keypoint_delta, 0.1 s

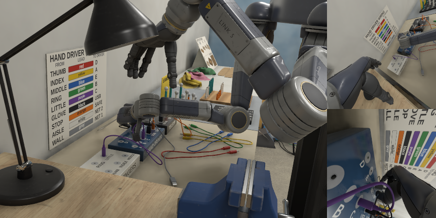R -88 440 1248, 24 61 76, -95 0 30, 13, tips 14 27 124, 15 67 125, 6 44 70, -10 42 61, -22 40 55. L -9 162 813, -5 100 -2, 70 2 -71, 96, tips 15 12 123, 21 -106 124, 4 -106 125, -13 -107 122, -28 -104 102. Base. Camera 500, 2 28 96, 100 -6 0

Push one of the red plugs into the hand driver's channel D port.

R498495495505501499496501502t501500501i500500500m500500502r500498504l500499504 L500500500500500500500500500 B500500500
